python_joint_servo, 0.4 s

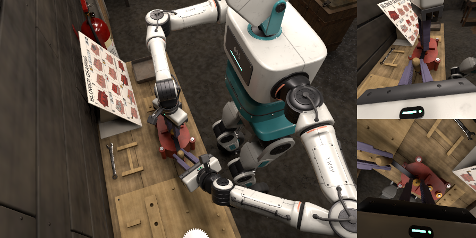R joints 92 2 -92 87 -87 88 -124, 406 65 948, 0 0 -100, 49 -87 0, 25. L joints 79 83 -101 122 133 -30 -69, 410 173 956, 30 -79 -53, -94 -35 0, 23. Torso joints 378. Base. Camera 459 559 1824, -8 -52 -85, -96 27 -7
right.servo_j([1.613, 0.037, -1.606, 1.523, -1.525, 1.539, -2.169])
right.gripper.move(0.025)
left.servo_j([1.378, 1.457, -1.760, 2.121, 2.323, -0.521, -1.199])
left.gripper.move(0.023)
torso.move(0.378)
base.move(0.000, 0.000, 0.000)

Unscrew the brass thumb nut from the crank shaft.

right.servo_j([1.604, 0.036, -1.594, 1.519, -1.533, 1.552, -2.915])
right.gripper.move(0.000)
left.servo_j([1.378, 1.457, -1.759, 2.121, 2.326, -0.523, -1.202])
left.gripper.move(0.000)
